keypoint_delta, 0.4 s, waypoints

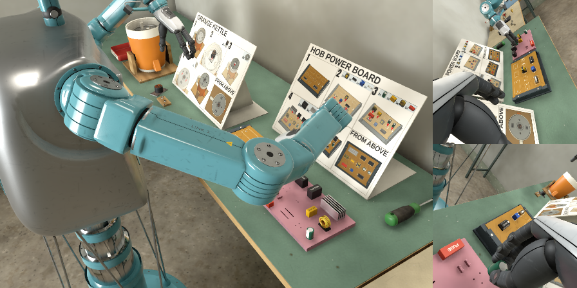R 132 714 835, 0 100 -1, -68 1 73, 9, tips 15 34 124, 25 56 125, 6 58 125. L -174 545 1246, 0 100 0, -80 0 59, 96, tips 15 12 123, 21 -106 124, 4 -106 125. Base. Camera 808, -5 60 80, 100 8 0

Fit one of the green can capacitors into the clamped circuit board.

R479500535480501503518501501t502516494i498492497m500493497 L500500500 B500500500
